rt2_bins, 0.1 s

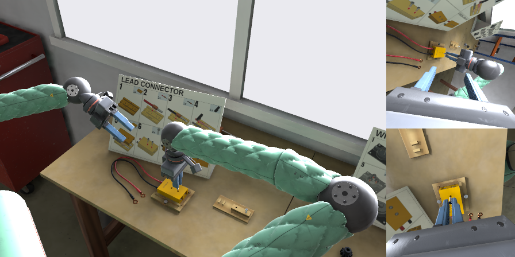R 578 -218 940, 0 0 -100, -95 32 0, 8. L 637 -31 1076, -22 -82 -53, -14 -51 85, 67. Base. Camera -182 -423 1858, 74 15 -65, 21 -98 1

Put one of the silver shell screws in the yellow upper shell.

0 128 127 126 128 128 128 255 128 128 128 128 128 128 99 128 128 128
